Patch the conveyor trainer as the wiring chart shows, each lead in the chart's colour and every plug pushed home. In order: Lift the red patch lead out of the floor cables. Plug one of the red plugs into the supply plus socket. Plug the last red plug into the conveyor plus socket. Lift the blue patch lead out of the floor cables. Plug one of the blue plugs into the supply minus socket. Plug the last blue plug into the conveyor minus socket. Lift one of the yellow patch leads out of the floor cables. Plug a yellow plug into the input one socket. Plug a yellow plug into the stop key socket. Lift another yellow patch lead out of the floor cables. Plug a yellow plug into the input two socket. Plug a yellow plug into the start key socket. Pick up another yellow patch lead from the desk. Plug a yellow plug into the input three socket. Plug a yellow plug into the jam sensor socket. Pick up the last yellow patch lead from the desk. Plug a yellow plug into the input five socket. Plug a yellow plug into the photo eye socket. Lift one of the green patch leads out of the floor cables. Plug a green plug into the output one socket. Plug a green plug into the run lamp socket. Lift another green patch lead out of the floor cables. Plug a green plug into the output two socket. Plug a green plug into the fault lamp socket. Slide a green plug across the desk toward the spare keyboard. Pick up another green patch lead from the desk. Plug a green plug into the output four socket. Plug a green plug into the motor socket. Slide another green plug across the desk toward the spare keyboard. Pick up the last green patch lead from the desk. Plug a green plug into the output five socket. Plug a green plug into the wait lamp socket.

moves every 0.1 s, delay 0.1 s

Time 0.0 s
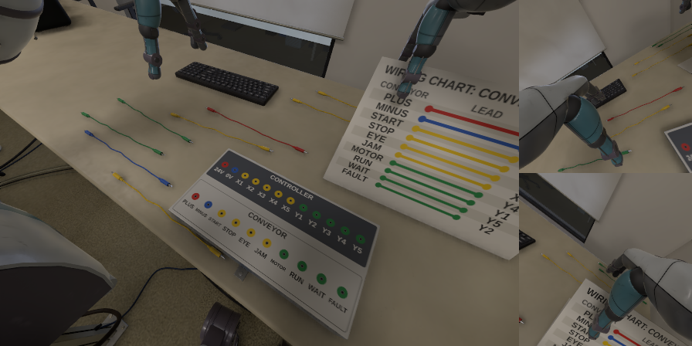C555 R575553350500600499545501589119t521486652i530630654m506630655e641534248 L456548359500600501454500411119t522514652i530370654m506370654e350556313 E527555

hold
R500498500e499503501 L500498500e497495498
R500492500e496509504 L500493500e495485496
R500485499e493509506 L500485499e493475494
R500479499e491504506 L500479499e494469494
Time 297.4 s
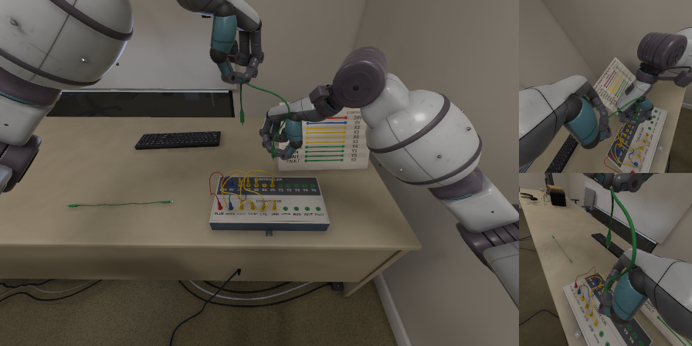C545 R508580349474594480440501580000t524543632i527569635m509555579e622592293 L489538353507600495438500422000t524451634i528435636m509444579e380551314 E500545

R510449496501496503500 L496524496493504492500
R505449497500497502500 L499526497493504492500
R499448499500498501500 L505527497493504492500
R494448500e489468524 L509525497494504493500
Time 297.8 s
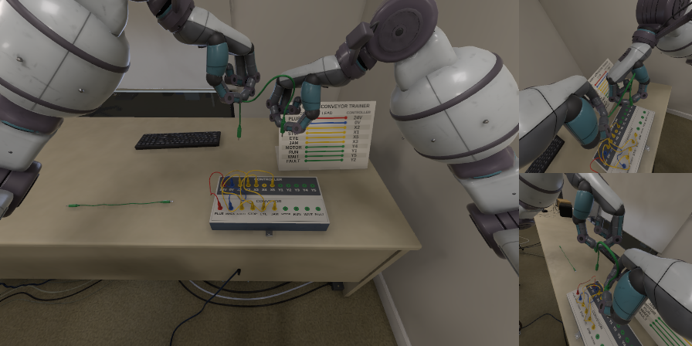C545 R511559347471594480436496576000t524543632i527569635m509555579e624583297 L489548351517597485433500426000t524451634i528435636m509444579e375563309 E500545

R491452500500499501500 L512522497495503494500
R490457500 L513518498495503495500
R491464499 L513515498496502496500
R493471500 L511512499497501496500
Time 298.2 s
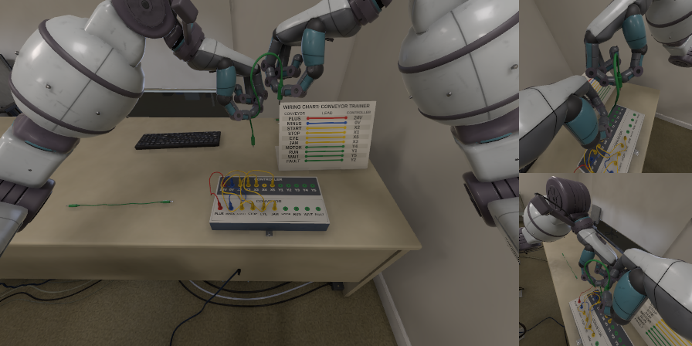C545 R507539347471594480435496576000t524543632i527569635m509555579e618571307 L494557350524594476430500429000t524451634i528435636m509444579e376572307 E500545

R495481500 L507509499
R496489500 L504505500
R498495500 L502502500500501499500
hold
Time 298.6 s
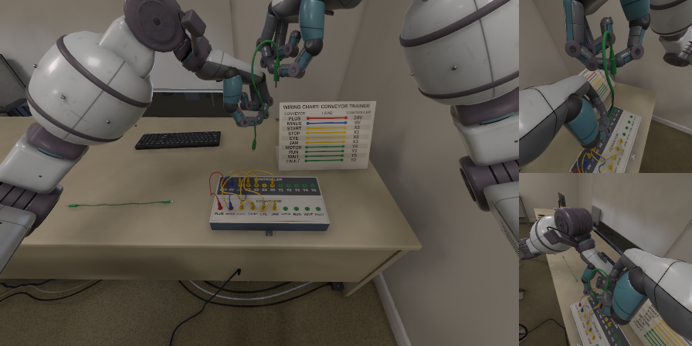C545 R505532347471594480435496576000t524543632i527569635m509555579e614565311 L497560349526593474429501430000t524451634i528435636m509444579e378576307 E500545

L500500500500500500500
hold
hold
hold
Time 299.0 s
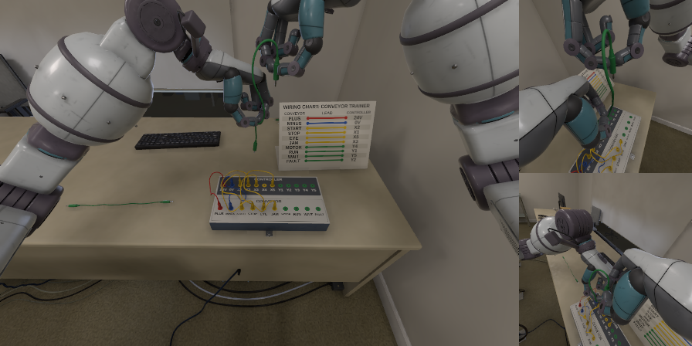C545 R505532347471594480435496576000t524543632i527569635m509555579e614565311 L497560349527593474429501430000t524451634i528435636m509444579e378576307 E500545

hold
hold
hold
hold
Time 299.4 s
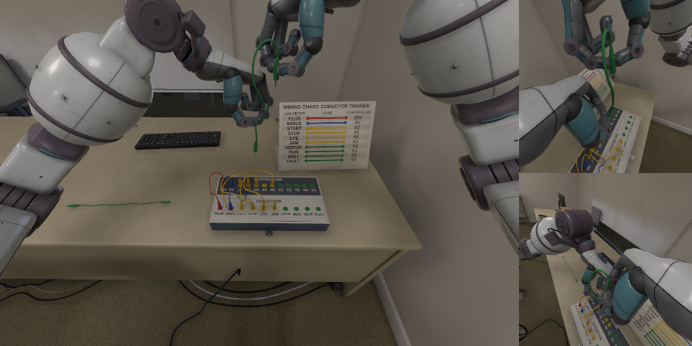C545 R505532347471594480435496576000t524543632i527569635m509555579e614565311 L497560349527593474429501430000t524451634i528435636m509444579e378576307 E500545

Lt501496498
Lt500500498i500499498m500501503
Lt500508499i499490499m500500507
Lt500513500i498485500m499501512
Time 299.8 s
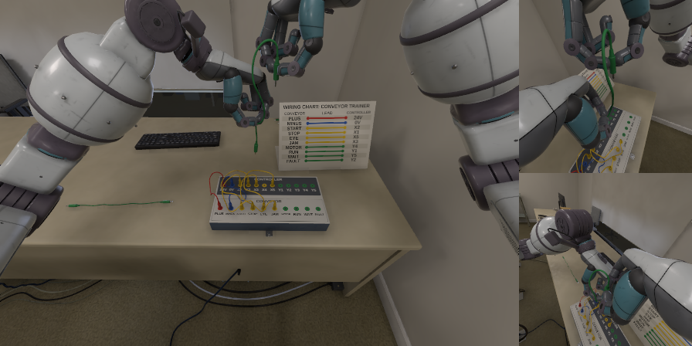C545 R505532347471594480435496576000t524543632i527569635m509555579e614565311 L497560349527593474429501430000t524453632i528432634m509445582e378576307 E500545

Li498487501m499501510
hold
Lm500500502
Li500499500
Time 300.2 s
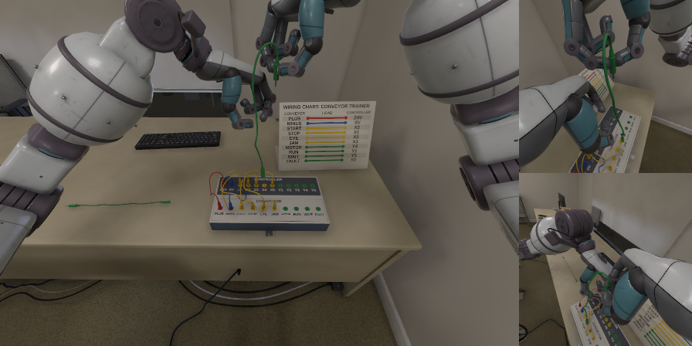C545 R505532347471594480435496576000t524543632i527569635m509555579e614565311 L497560349526593474429501430011t524464633i526420635m508446592e378576307 E500545

Lm500500501
L500501500
L500503500
L499508500
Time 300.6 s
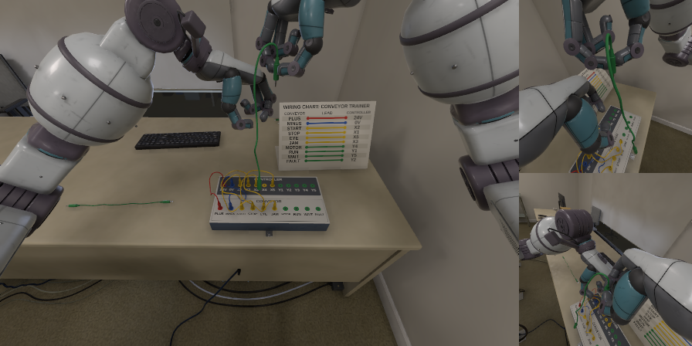C545 R505532347471594480435496576000t524543632i527569635m509555579e614565311 L497560349526593474429501430012t524465633i526419635m508446593e378576307 E500545

L498515501
R500500500 L498525502e493510491
L498533502
L497539502
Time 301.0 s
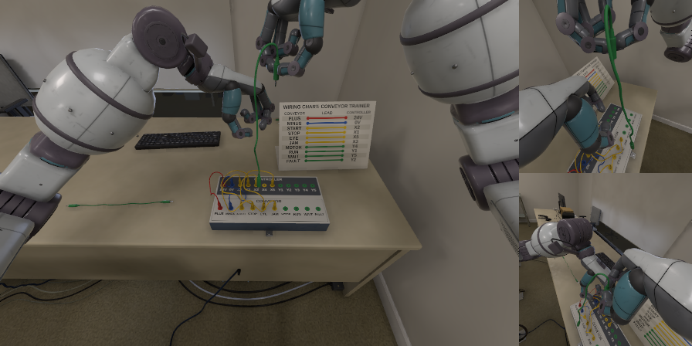C545 R505532347471594480435496576000t524543632i527569635m509555579e614564311 L496568350526593474429501430012t524465633i526419635m508446593e376579304 E500545

L497541502499500500500
L496543502
L497541503
L497537502
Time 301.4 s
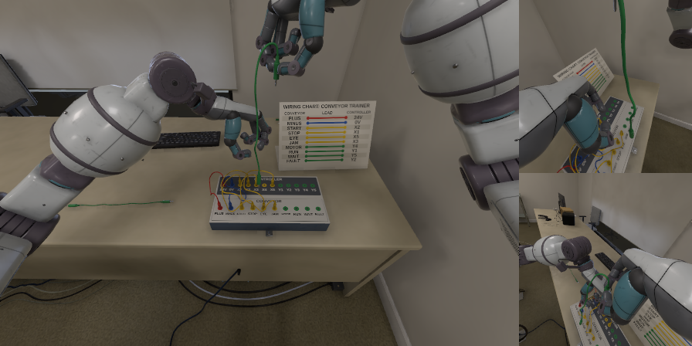C545 R505532347471594480435496576000t524543632i527569635m509555579e614564311 L495587351526593473429500430012t524465633i526419635m508446593e373589296 E500545

L498530502
L498521501
L499512501
L499506500
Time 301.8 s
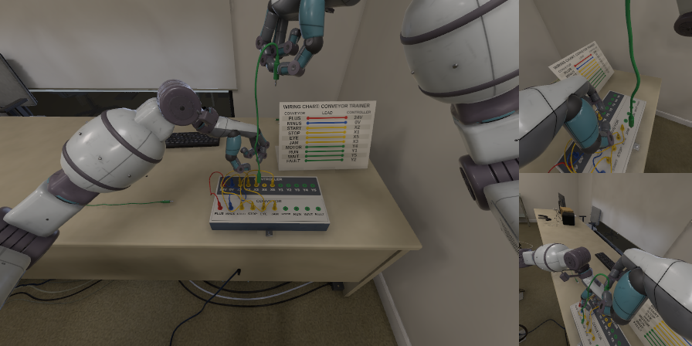C545 R505532347471594480435496576000t524543632i527569635m509555579e614564311 L494596351527593473429500430012t524465633i526419635m508446593e372593293 E500545

L500502500
hold
hold
hold
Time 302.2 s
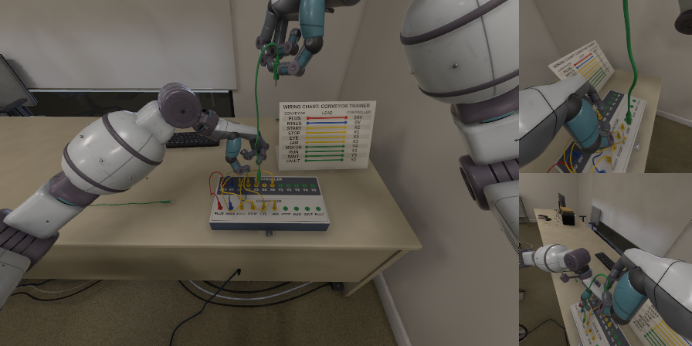C545 R505532347471594480435496576000t524543632i527569635m509555579e614564311 L494597351526593473429500430012t524465633i526419635m508446593e372593293 E500545

hold
hold
hold
hold
